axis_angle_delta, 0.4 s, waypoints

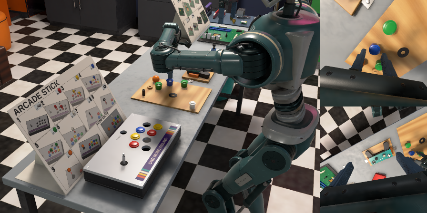R 353 -222 1147, 0 0 -100, 0 100 0, 110. L 499 14 917, 0 0 -100, -67 74 0, 39. Base. Camera -300 1214 1629, 49 -69 -53, -81 -58 1

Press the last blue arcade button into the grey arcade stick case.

right position: 0.0 0.0 0.0
left position: -0.1 0.0 -0.6; rotation: -0.59 -0.80 -0.10 0.2
base: 0.0 0.0 0.0
